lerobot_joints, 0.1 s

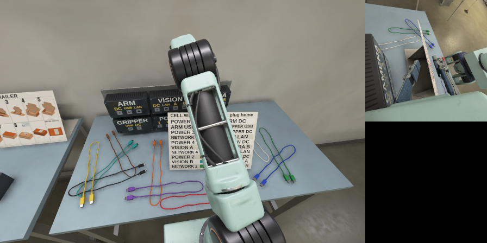R joints -14 48 -19 63 -19 102 86, 519 -100 300, -49 -51 -71, -85 11 51, 42. Torso joints 437. Base. Head -8 45. Camera 0 124 726, 70 -10 -71, -14 -99 0
{"j1.pos": -14.0, "j2.pos": 48.2, "j3.pos": -19.3, "j4.pos": 62.8, "j5.pos": -18.8, "j6.pos": 101.7, "j7.pos": 85.8, "grip.pos": 31, "t1.pos": 437.0, "forward.pos": 0.0, "left.pos": 0.0, "turn_left.pos": 0.0, "pan.pos": -8.0, "tilt.pos": 45.1}

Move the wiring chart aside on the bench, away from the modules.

{"j1.pos": -15.0, "j2.pos": 47.0, "j3.pos": -19.3, "j4.pos": 67.5, "j5.pos": -18.5, "j6.pos": 98.7, "j7.pos": 87.7, "grip.pos": 31, "t1.pos": 436.9, "forward.pos": 0.0, "left.pos": 0.0, "turn_left.pos": 0.0, "pan.pos": -8.0, "tilt.pos": 45.2}
